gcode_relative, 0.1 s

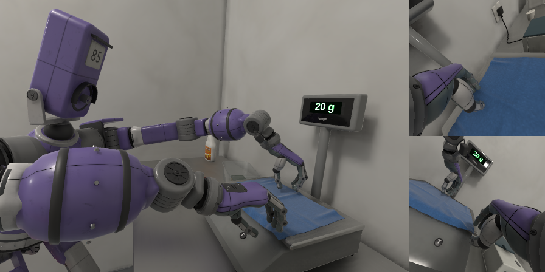R 687 53 1044, 42 33 -85, 67 52 53, 28, tips 15 25 124, 21 69 126, 4 69 125, -13 69 122. L 736 297 1043, 3 0 -100, -98 -21 -3, 30, tips 15 -24 124, 21 -69 125, 4 -69 125, -12 -70 121. Camera 713 -319 1290, -40 90 -17, 91 41 4

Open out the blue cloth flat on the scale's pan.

T1 G91 G1 X0.0 Y0.0 Z0.0 A0.0 B0.0 C0.0 S28.3
T2 G91 G1 X-3.5 Y-2.7 Z-3.0 A0.0 B0.0 C0.0 S30.1
